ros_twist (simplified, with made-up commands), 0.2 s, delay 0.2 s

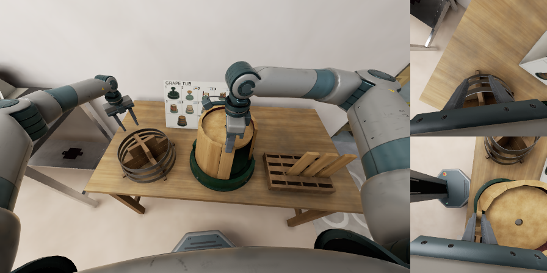R 442 -117 316, -8 2 -100, 99 -15 -8, 14. L 742 366 144, -4 -3 -100, 55 -84 0, 60. Base. Head -5 52. Camera 132 -5 784, 62 -5 -79, -8 -100 0

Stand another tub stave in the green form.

right_twist: {linear: {x: 0.012, y: 0.001, z: -0.009}, angular: {x: 0.00, y: 0.04, z: 0.00}}
right_gripper: {position: 0.000}
left_twist: {linear: {x: 0.000, y: 0.000, z: 0.000}, angular: {x: 0.00, y: 0.00, z: 0.00}}
left_gripper: {position: 0.060}
cmd_vel: {linear: {x: 0.000, y: 0.000}, angular: {z: 0.00}}
head: {pan: 0.00, tilt: 0.00}
